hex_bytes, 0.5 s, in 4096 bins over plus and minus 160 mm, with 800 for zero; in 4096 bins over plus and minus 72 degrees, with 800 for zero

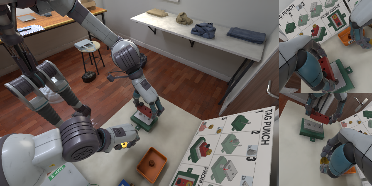R -46 541 208, 0 100 0, 89 0 45, 17, tips 22 38 153, 34 77 154, 9 74 154. L 45 506 358, 3 100 -2, -79 3 61, 79, tips 22 -8 153, 30 -107 155, 6 -108 155. Base. Camera 607, 2 74 68, 100 -3 0

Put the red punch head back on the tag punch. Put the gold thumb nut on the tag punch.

800800800800800800FB78008008008008008008008008008128018288057E080B762800800800800800800800800800800800800
